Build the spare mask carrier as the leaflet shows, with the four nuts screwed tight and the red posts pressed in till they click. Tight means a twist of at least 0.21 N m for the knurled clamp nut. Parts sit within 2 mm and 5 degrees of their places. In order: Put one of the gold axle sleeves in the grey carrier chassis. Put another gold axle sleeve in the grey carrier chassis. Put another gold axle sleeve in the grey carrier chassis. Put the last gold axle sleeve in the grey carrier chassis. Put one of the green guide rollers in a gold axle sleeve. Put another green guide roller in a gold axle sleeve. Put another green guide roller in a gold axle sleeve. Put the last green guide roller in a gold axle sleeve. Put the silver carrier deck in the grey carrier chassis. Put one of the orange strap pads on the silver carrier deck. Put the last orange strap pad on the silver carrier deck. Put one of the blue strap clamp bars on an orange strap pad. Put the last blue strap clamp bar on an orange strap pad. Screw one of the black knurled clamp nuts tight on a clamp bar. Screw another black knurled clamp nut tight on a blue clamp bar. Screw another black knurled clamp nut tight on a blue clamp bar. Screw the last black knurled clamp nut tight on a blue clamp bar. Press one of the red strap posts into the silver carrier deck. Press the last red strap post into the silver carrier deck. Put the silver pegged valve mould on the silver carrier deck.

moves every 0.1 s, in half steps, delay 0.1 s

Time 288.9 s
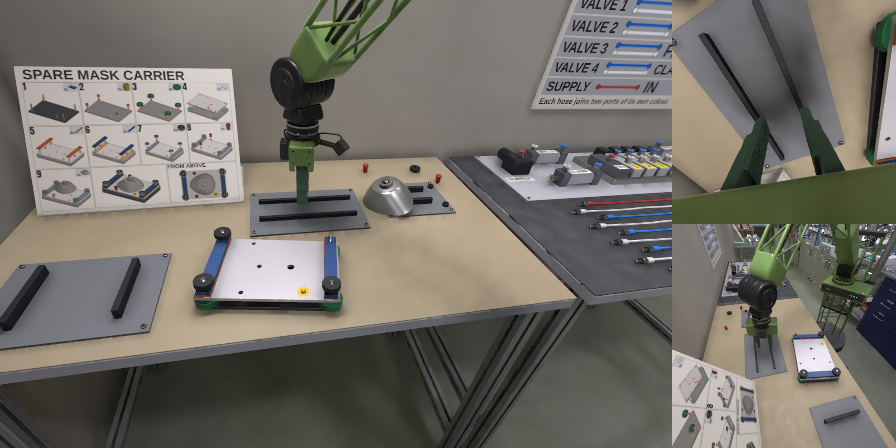C535 R488602414500600500502500400041e552463356

B500500472
B500500455
B500500446
B500500448
B500500458
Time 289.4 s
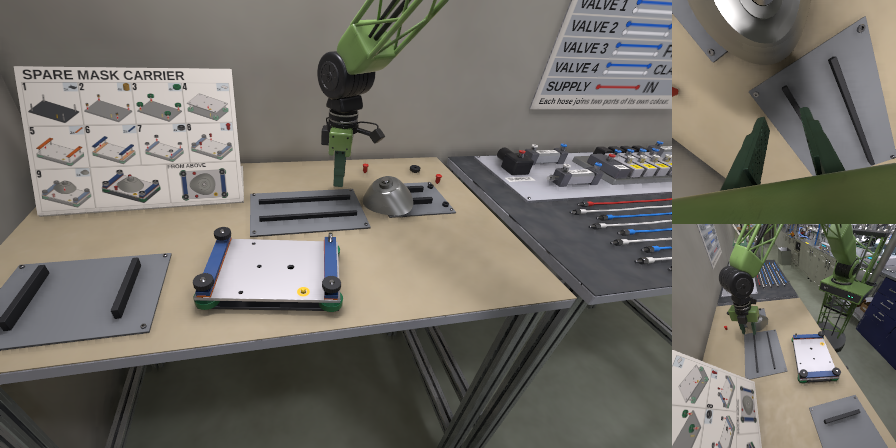C535 R512602438500600500488500401041e565463368

R498500499 B500500476
hold
hold
hold
hold
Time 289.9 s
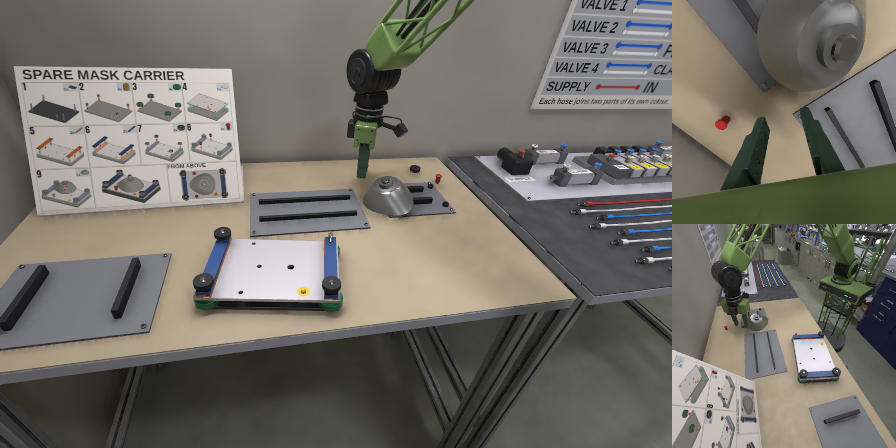C535 R523602446500600500482500402041e575463376

hold
R507484505500496500500
R517472511500490500500
R537478524500470500500
R557500539500450500500
R572512550500440500500
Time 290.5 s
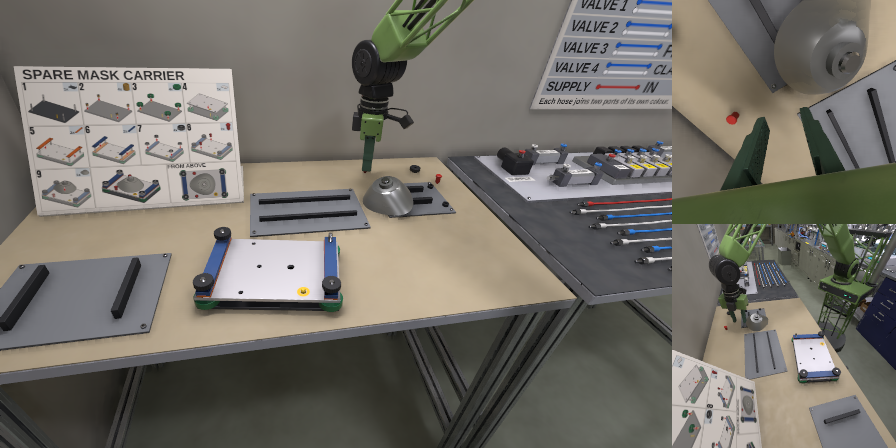C535 R527598449500600500493500400041e578461376

R576512551500436500500
R574512551500436500500
R574514551500438500500
R576512551500438500500
R574512551500438500500
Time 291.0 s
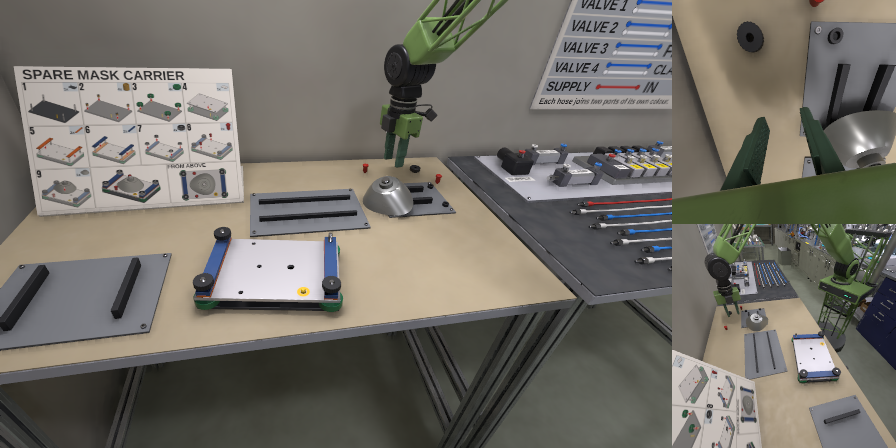C535 R547601463500600500550500413041e590463386

R568512546500444500500
R559510540501450498500
R544508529501462498500
R529504519500476500500
R513502510
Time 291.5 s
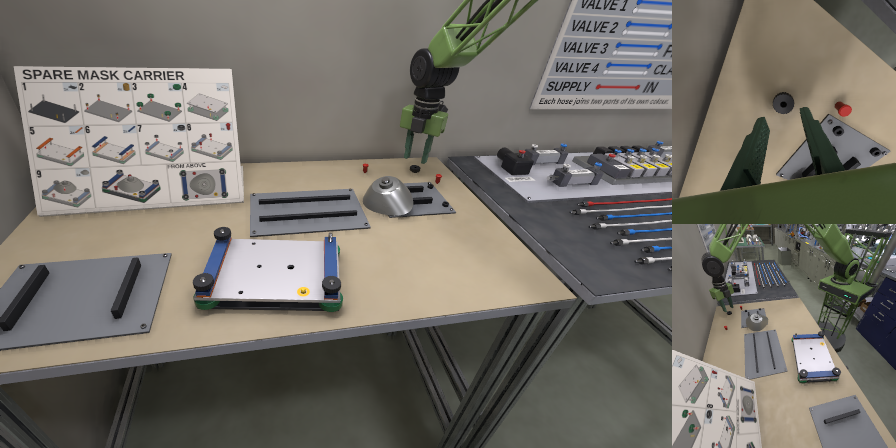C535 R564604475500600500585500447041e600466394

R503500503500498500500
hold
hold
hold
R498508499500490500500
